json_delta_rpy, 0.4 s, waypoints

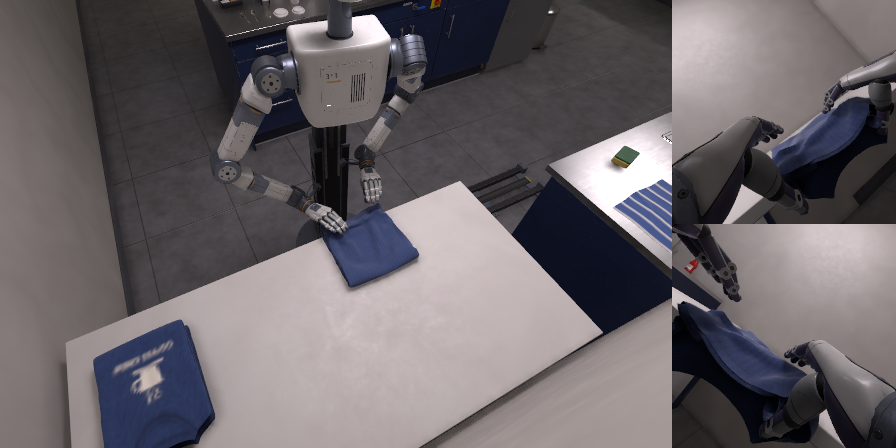R 289 -71 12, 63 43 -64, 53 36 77, 96, tips 15 -12 123, 21 106 124, 4 106 125, -13 107 122, -28 104 102. L 202 82 40, 76 -13 -64, -63 11 -77, 96, tips 15 12 123, 21 -106 124, 4 -107 126, -13 -107 122, -27 -102 104. Base. Camera 1082 -290 1183, -57 15 -81, 26 97 0

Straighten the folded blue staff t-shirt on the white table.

{"right": {"position": {"x": -7.5, "y": -10.1, "z": 33.4}, "rotation": {"roll": 3.1, "pitch": -4.5, "yaw": -0.2}, "thumb": {"thumb_x": 0.0, "thumb_y": 1.5, "thumb_z": 1.1}, "index": {"index_x": 0.0, "index_y": -1.0, "index_z": 1.0}, "middle": {"middle_x": 0.0, "middle_y": -1.0, "middle_z": 0.0}, "ring": {"ring_x": 1.0, "ring_y": -1.0, "ring_z": 0.0}, "little": {"little_x": -0.4, "little_y": -0.3, "little_z": 0.3}}, "left": {"thumb": {"thumb_x": 0.1, "thumb_y": 0.2, "thumb_z": 0.3}, "index": {"index_x": -0.1, "index_y": 0.1, "index_z": 0.0}, "middle": {"middle_x": 0.0, "middle_y": -0.2, "middle_z": 0.0}, "ring": {"ring_x": 0.1, "ring_y": 0.0, "ring_z": 0.0}, "little": {"little_x": -0.6, "little_y": -2.8, "little_z": -1.8}}, "base": {"forward": -0.1, "left": -0.1, "turn_left": 0.0}}
